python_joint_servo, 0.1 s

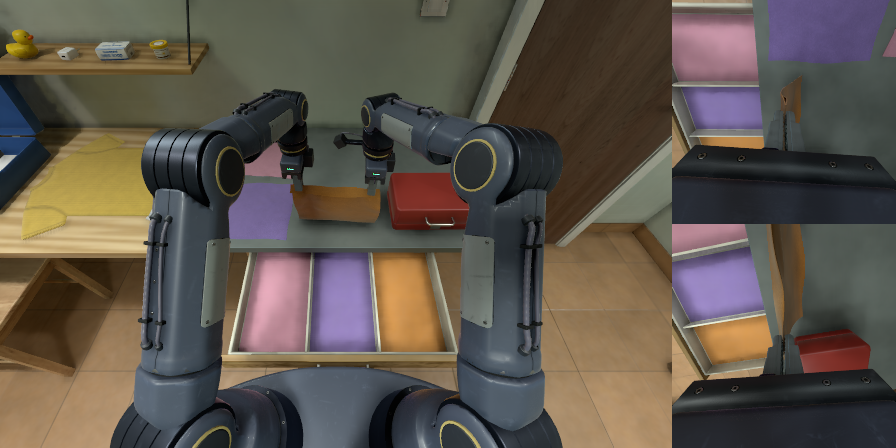R joints -17 52 -4 62 -17 72 -65, 596 -95 984, 1 0 -100, 100 -8 1, 3. L joints -22 55 -17 57 -6 73 99, 612 100 984, 0 0 -100, 100 -8 0, 3. Torso joints 530. Base. Head 0 52. Camera 49 0 1536, 61 0 -79, 0 -100 0
right.servo_j([-0.303, 0.903, -0.076, 1.085, -0.295, 1.251, -1.136])
right.gripper.move(0.003)
left.servo_j([-0.385, 0.964, -0.302, 0.990, -0.096, 1.279, 1.719])
left.gripper.move(0.003)
torso.move(0.530)
base.move(0.000, 0.000, 0.000)
head.move(0.000, 0.907)

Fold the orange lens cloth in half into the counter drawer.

right.servo_j([-0.322, 0.859, -0.082, 1.112, -0.289, 1.271, -1.094])
right.gripper.move(0.000)
left.servo_j([-0.394, 0.935, -0.298, 0.986, -0.103, 1.314, 1.693])
left.gripper.move(0.000)
head.move(-0.001, 0.907)
